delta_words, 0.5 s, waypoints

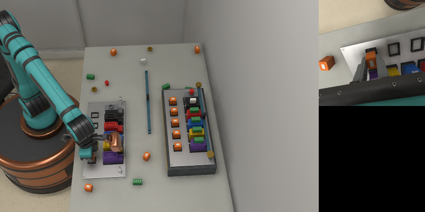R -290 1289 680, 0 100 0, -6 0 100, 21. Camera 1338, 0 81 59, 100 0 0

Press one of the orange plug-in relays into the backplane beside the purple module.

R left 1 down 9 close 21
